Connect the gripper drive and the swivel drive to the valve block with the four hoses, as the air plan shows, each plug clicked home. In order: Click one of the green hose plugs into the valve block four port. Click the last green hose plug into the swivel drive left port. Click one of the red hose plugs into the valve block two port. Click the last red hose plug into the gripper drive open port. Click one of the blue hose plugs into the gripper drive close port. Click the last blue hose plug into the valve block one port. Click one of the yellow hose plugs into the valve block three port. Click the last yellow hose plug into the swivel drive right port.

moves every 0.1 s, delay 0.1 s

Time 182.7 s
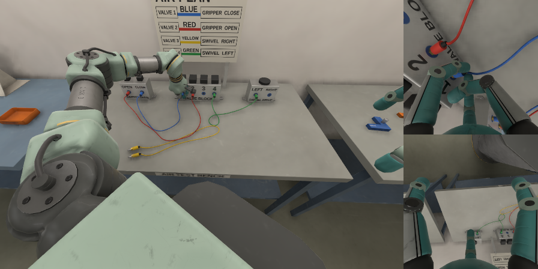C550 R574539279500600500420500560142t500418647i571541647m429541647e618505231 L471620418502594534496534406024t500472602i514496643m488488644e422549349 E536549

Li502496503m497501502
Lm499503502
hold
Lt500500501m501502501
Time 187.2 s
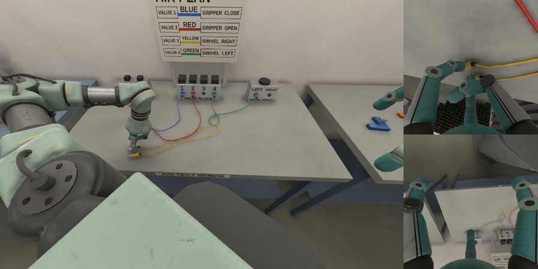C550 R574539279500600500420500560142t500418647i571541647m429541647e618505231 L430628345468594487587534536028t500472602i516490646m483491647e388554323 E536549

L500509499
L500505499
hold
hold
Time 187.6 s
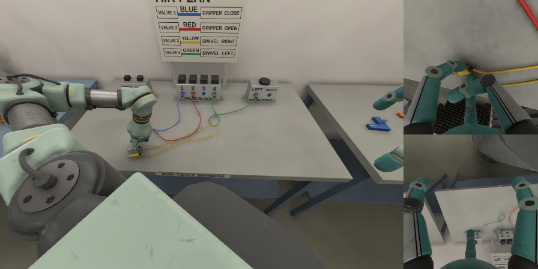C550 R574539279500600500420500560142t500418647i571541647m429541647e618505231 L430631345468594487587534536028t500472602i516490646m483491647e389554324 E536549

hold
Li492505501m508504501
Li484510491m516509491
Li484510491m516509491
Li483508490m517509490
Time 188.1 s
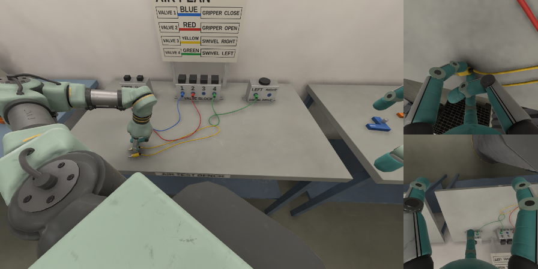C550 R574539279500600500420500560142t500418647i571541647m429541647e618505231 L430631345468594487587534536020t500472602i512496645m488496646e389554324 E536549

Li481504489m518504489
Li480501489m520501489
hold
Lt500500499
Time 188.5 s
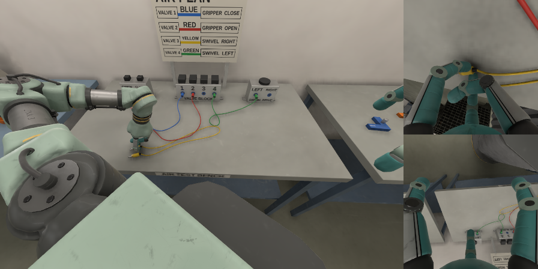C550 R574539279500600500420500560142t500418647i571541647m429541647e618505231 L430631345468594487587534536019t500472602i512499644m488498644e389554324 E536549

Li481501490
hold
hold
L500495499
L500491499
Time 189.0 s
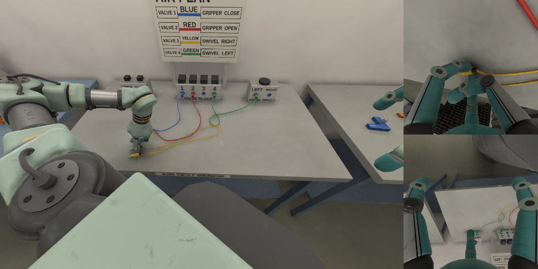C550 R574539279500600500420500560142t500418647i571541647m429541647e618505231 L430631345468594487587534536019t500472601i512498644m488498644e389554324 E536549

L502484500500501500500
L504478502500503500500
L512472507500509500500
L520468513500515501500
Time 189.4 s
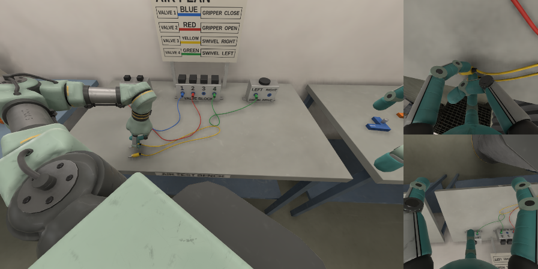C550 R574539279500600500420500560142t500418647i571541647m429541647e618505231 L431626346468594488588534533019t500472601i512498644m488498644e388553324 E536549

L532468521500524501500
Re500500500 L541470527500531501500e535485535
L548476533500537501500e541481538
L552481536500540501500
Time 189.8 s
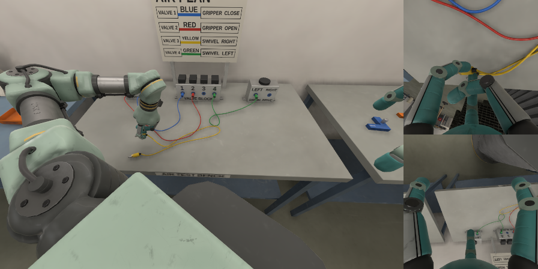C550 R574539280500600500420500560142t500418647i571541647m429541647e618505231 L441618353466594496593535511019t500472601i512498644m488498644e394552330 E536549

L553487538501542501500
L554493539501542501500
L554496539501543500500
L554498540501544500500
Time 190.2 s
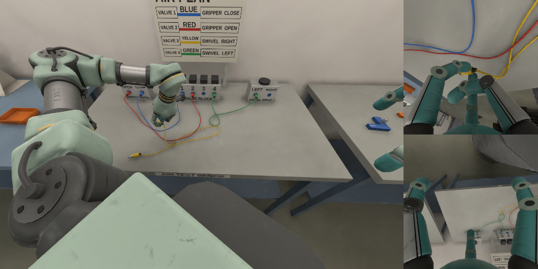C550 R574539279500600500420500560142t500418647i571541647m429541647e618505231 L459614367467593514586536464019t500472602i512498644m488498644e412545343 E536549

L553498540501544500500
L553498541501544500500
L552499541501544501500
L552499541501544500500
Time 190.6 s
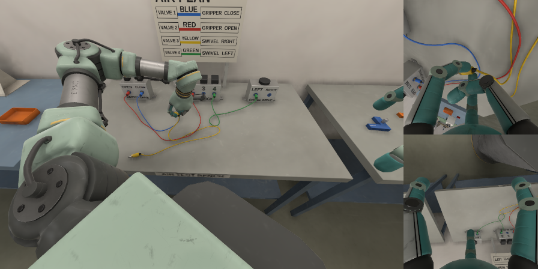C550 R574539279500600500420500560142t500418647i571541647m429541647e618505231 L476614381477593528560536428019t500472601i512498644m488498644e423543349 E536549

L551500542502544500500
L550500542502542500500
L545503543502538500500
L539505543501533500500
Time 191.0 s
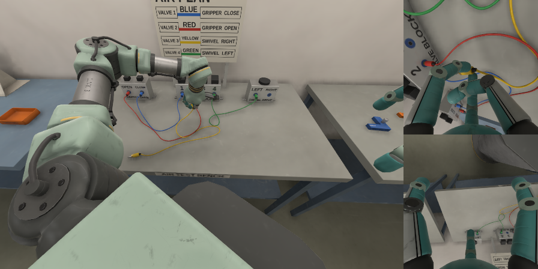C550 R574539279500600500420500560142t500418647i571541647m429541647e618505231 L493615395491593536521537410019t500472602i512498644m488498644e433543352 E536549

L528509542501525499500
L519510540501517499500
L510510535
L505508529
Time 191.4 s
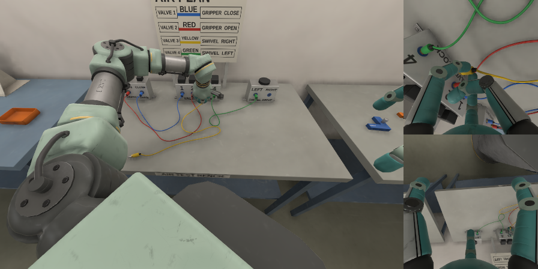C550 R574539279500600500420500560142t500418647i571541647m429541647e618505231 L501618408500593537500537407019t500472601i512498644m488498644e440546354 E536549

L502504521
L501501514
L500499507
hold
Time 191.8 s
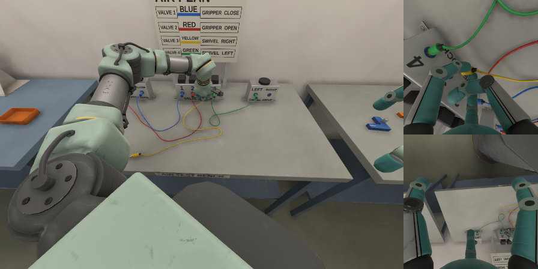C550 R574539279500600500420500560142t500418647i571541647m429541647e618505231 L501620414500593538499538407019t500472601i512498644m488498644e443548355 E536549

hold
hold
L500498501
L500498503
L500497507501499500500
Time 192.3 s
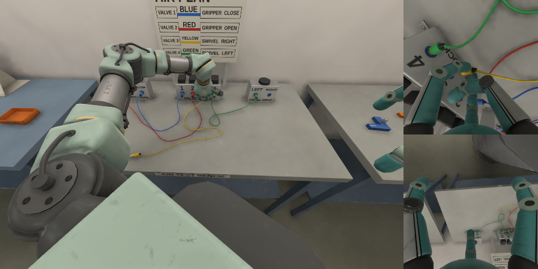C550 R574539279500600500420500560142t500418647i571541647m429541647e618505231 L501620415501593538499538407018t500472602i512498644m488498644e443548355 E536549

L500497509
L500497510
L500498510
L500498509
